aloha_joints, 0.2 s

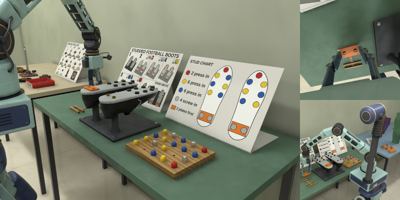R joints -38 51 0 81 0 47 36, 492 359 67, 1 0 -100, 4 -100 0, 67. Torso joints 380. Base. Camera -37 -772 404, 58 76 -30, 79 -61 0
[-0.664, 0.898, -0.003, 1.421, -0.001, 0.815, 0.624, 0.48, 0.380, 0.000, 0.000, 0.000]

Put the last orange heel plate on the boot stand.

[-0.641, 0.779, -0.002, 1.489, -0.001, 0.872, 0.602, 0.41, 0.380, 0.000, 0.000, 0.000]
